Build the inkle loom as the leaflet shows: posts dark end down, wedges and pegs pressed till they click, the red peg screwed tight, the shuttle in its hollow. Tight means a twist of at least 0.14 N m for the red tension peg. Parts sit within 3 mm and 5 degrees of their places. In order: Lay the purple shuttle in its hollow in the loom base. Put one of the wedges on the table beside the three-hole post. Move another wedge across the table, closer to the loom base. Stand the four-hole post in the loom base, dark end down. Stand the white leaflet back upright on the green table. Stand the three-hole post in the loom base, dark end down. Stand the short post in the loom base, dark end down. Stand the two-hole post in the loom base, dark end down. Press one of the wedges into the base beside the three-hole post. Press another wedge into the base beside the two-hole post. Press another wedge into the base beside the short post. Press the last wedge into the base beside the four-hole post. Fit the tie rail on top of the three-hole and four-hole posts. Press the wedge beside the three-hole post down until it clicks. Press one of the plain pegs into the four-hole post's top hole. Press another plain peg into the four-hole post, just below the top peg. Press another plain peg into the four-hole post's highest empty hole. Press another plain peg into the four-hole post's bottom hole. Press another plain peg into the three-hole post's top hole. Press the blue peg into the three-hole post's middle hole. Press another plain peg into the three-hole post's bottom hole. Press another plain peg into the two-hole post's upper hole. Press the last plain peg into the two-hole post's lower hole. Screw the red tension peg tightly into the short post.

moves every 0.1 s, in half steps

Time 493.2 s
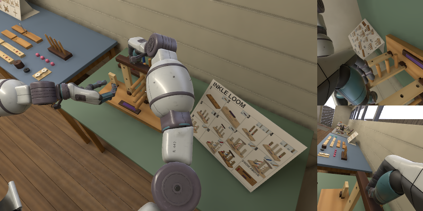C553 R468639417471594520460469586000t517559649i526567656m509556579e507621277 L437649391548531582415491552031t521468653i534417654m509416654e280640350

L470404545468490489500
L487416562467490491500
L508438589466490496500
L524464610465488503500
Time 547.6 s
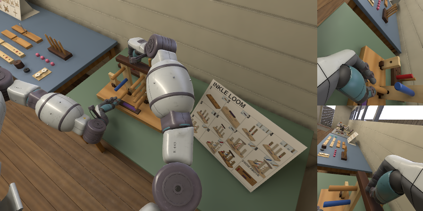C553 R468639417471593520460469586000t514562648i526566655m509556579e507621277 L437694401562521576573450454007t521456653i534431654m509426654e329634380

L500506506505504496500
L504506509
L506506511
L506508511
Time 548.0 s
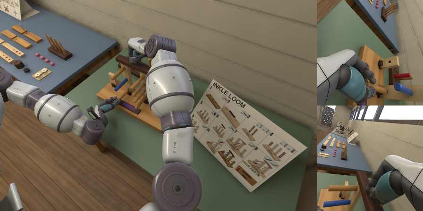C553 R468639417471593520460469586000t514562648i526566655m509556579e507621277 L437694401564518575572450451007t521456653i534431654m509426654e328635380

L504508511
L505506513
L505506513
L506506511
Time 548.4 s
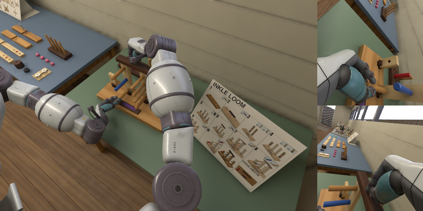C553 R468639417471593520460469586000t514562648i526566655m509556579e507621277 L438694402564518575572450451007t521456653i534431654m509426654e328635380

L506506511
L506506511
L506508511
Lt499488496i499502499m500509496
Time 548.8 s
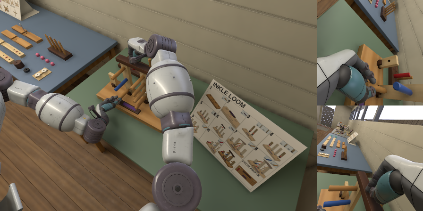C553 R468639417471593520460469586000t514562648i526566655m509556579e507621277 L438694402564518575572450451007t521456653i533431654m509426654e328635380

Lt499487496i499503499m500510496
L504506509t500485495i499504499
hold
Li499503499
hold
L504506511
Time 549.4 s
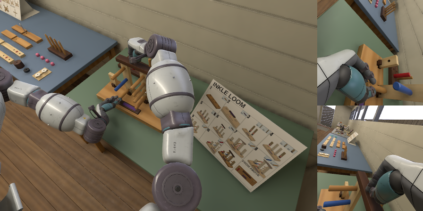C553 R468639417471593520460469586000t514562648i526566655m509556579e507621277 L438694402564518575572450451006t521456653i533431654m509426654e328635380

L507506512
L507506514
L507508514
L506508515
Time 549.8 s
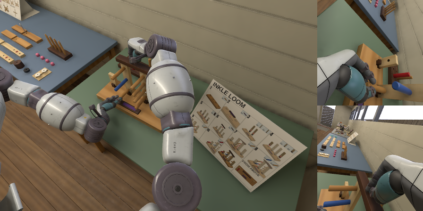C553 R468639417471593520460469586000t514562648i526566655m509556579e507621277 L439694403564518575572450451006t521456653i533431654m509426654e328635380

L507508514
L508506516
L509506518
L509506518
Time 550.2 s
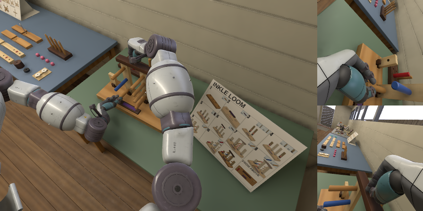C553 R468639417471593520460469586000t514562648i526566655m509556579e507621277 L439694404564518575572450451006t521456653i533431654m509427654e329634380

L510508520
L510508522
L510508522
L509508518
L509508518
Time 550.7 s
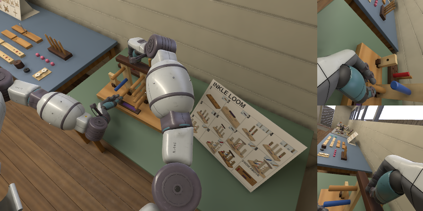C553 R468639417471593520460469586000t514562648i526565655m509556579e507622277 L440694405564518575572450451006t521456653i533432654m509427653e329634380

hold
hold
R502544512 L503508507
hold
Lm499511495
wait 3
L503508507
hold
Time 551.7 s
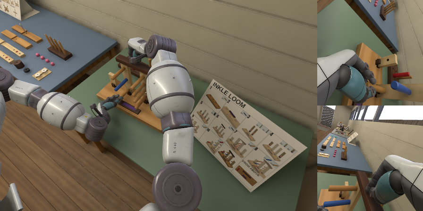C553 R468639417471593520460469586000t514562648i526566655m509556579e508622276 L440694405564518575572450451006t521456653i533431654m509427654e329635380

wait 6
Lt500489497i500502499m499508497
Lt500497499i500501500m500502499
Lt500501500i500499500m500499500
hold
Lt500501500i500498500m500499500
Lm500499500
Lt500503500i500496500m500497500
Lt500508500i500489500m500492500
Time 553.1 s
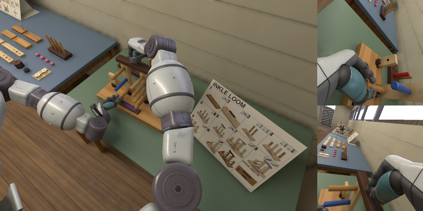C553 R468639417471593520460469586000t514562648i526566655m509556579e508622276 L440694405564518575572450451012t521458653i533429654m509424654e329635380

Lt500509500i500487500m500491500
Lt500506500i500492500m500495500
Lt500502500m500500501
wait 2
Li500500501
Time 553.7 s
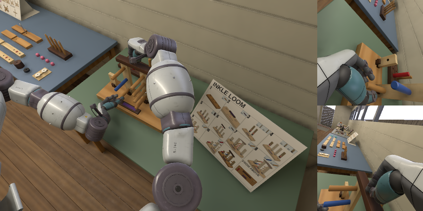C553 R468639417471593520460469586000t514562648i526566655m509556579e508622276 L440694405564518575572450451028t521466653i533418654m509418655e329635380

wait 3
R500542513
R499532509
R498524507 L502506506
R497520503
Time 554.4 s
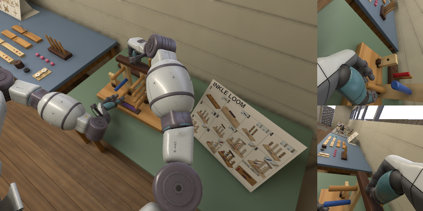C553 R468639417471594520460469586000t514562648i526564655m509556579e508621276 L440695405564518575572450451028t521466653i533418655m509418655e329635380

R496516500
R495514498
R495512498
R496510500
